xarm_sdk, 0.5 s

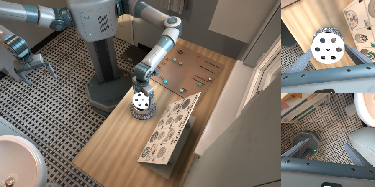R 447 -405 250, 0 0 -100, 0 -100 0, 128. L 694 111 124, 1 0 -100, 94 35 0, 125. Base. Camera 1245 -96 1088, -52 18 -84, 35 94 -1
right.set_servo_cartesian([446.5, -404.6, 250.3, -179.9, 0.1, 0.0])
right.set_gripper_position(850)
left.set_servo_cartesian([693.5, 111.3, 123.6, 179.7, 0.1, 110.3])
left.set_gripper_position(828)
base.move(0.0, 0.0, 0.0)

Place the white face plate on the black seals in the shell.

left.set_servo_cartesian([693.7, 111.5, 111.9, 180.3, -0.4, 110.3])
left.set_gripper_position(729)
